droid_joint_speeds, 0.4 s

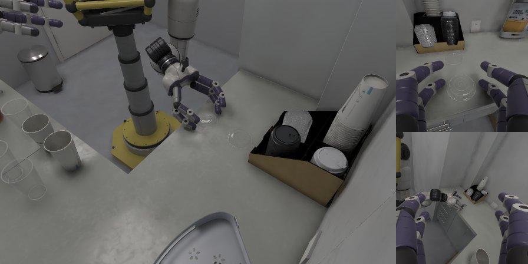R joints 56 44 -24 119 116 -67 45, 567 -116 425, 4 96 -27, 92 7 37, 202, tips 29 -117 235, 29 116 235, -29 116 235, -29 -116 235. L joints 1 -8 -19 134 -51 -79 119, 666 364 48, 79 49 -37, 53 -85 0, 103, tips 29 64 235, 29 -65 234, -29 -64 234, -29 65 234. Torso joints 620. Camera 1418 259 813, -65 6 -76, 11 99 -2

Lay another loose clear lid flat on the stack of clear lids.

[0.00, 0.00, 0.00, 0.00, 0.00, 0.00, 0.00, 0.00, 0.000, 0.000, 0.000, 0.000, 0.000, 0.000, 0.000, 0.000, 0.000, 0.000, 0.000, 0.000, 0.00, 0.00, 0.00, 0.00, 0.00, 0.00, 0.00, 0.62, 0.000, -0.037, 0.000, 0.000, 0.038, 0.000, 0.000, 0.038, 0.000, 0.000, -0.037, 0.000, 0.000]
